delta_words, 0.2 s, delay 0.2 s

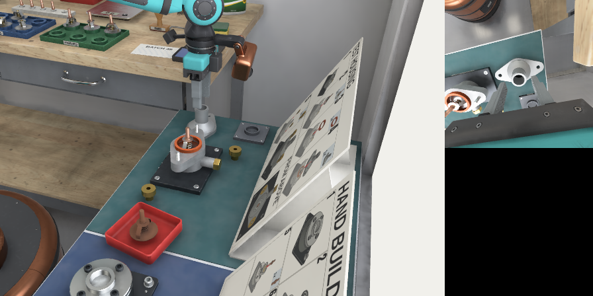R -38 479 891, 0 100 0, 29 0 96, 50. Camera 569, 1 57 82, 100 -3 0

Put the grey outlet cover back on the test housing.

R right 1 down 24 tipaway 0
